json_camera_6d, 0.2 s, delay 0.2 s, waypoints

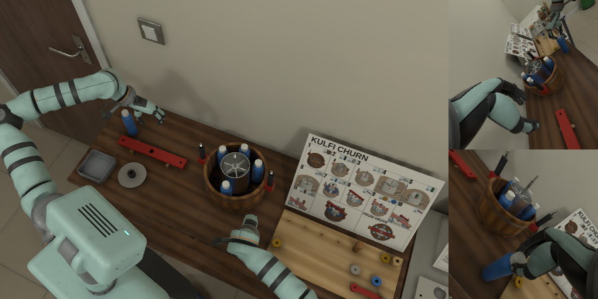R 76 254 1250, 4 50 86, 32 -83 46, 18, tips 13 24 104, 19 54 106, 3 54 105. L -236 -89 1286, 4 51 86, -100 -1 5, 40, tips 13 -13 105, 18 -65 105, 4 -65 105. Base. Camera 1352, -4 -50 -86
{"right": {"position": [0.076, 0.254, 1.250], "rotation": [-0.947, -0.259, 0.192, 0.320, -0.825, 0.465], "gripper": 0.018, "thumb": [0.013, 0.024, 0.104], "index": [0.019, 0.054, 0.106], "middle": [0.003, 0.054, 0.105]}, "left": {"position": [-0.236, -0.089, 1.286], "rotation": [-0.037, 0.862, -0.506, -0.999, -0.011, 0.054], "gripper": 0.040, "thumb": [0.013, -0.013, 0.105], "index": [0.018, -0.065, 0.105], "middle": [0.004, -0.065, 0.105]}, "base": [0.000, 0.000, 0.000]}

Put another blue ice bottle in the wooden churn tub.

{"right": {"position": [0.072, 0.201, 1.202], "rotation": [-0.916, -0.328, 0.230, 0.399, -0.801, 0.447], "gripper": 0.003, "thumb": [0.015, 0.041, 0.099], "index": [0.017, 0.041, 0.101], "middle": [0.004, 0.049, 0.103]}, "left": {"position": [-0.236, -0.089, 1.285], "rotation": [-0.036, 0.862, -0.506, -0.998, -0.011, 0.054], "gripper": 0.040, "thumb": [0.013, -0.013, 0.105], "index": [0.018, -0.065, 0.105], "middle": [0.004, -0.065, 0.105]}, "base": [0.000, 0.000, -0.001]}
